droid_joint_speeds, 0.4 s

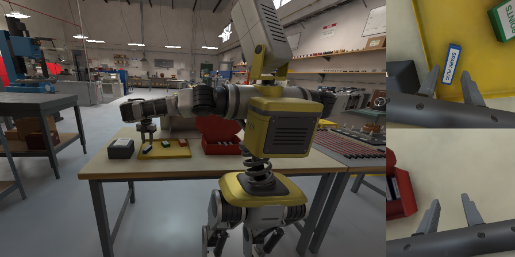R joints 96 73 -96 125 75 -77 54, 422 -285 202, 34 0 -94, 0 -100 0, 39. L joints 51 69 -60 75 79 -80 -13, 437 494 66, 0 0 -100, -30 -96 0, 39. Torso joints 442. Base. Camera -512 311 485, 94 -10 -32, -9 -99 5

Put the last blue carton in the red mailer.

[0.00, 0.00, 0.00, 0.00, 0.00, 0.00, 0.00, 0.65, -0.16, -0.11, -0.04, -0.16, -0.04, 0.22, -0.05, 0.65, 0.000, 0.000, 0.000, 0.000]
